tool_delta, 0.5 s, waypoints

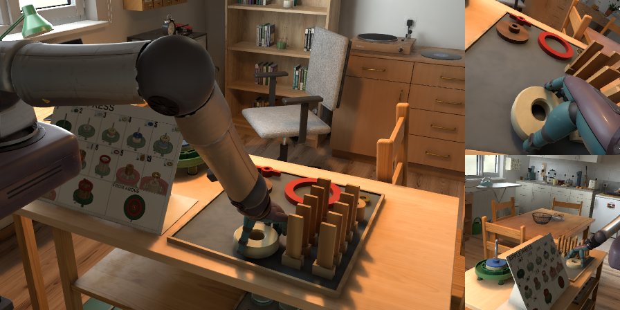R 62 619 905, -15 98 15, 64 -2 77, 96, tips 15 -10 124, 22 103 125, 3 103 125, -12 97 121, -28 97 106. Base. Camera 651, 0 41 91, 100 -1 0

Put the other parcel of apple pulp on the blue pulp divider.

R510502456500500500488t501539503i499479504m501486500r500494501l500500500 B500500500
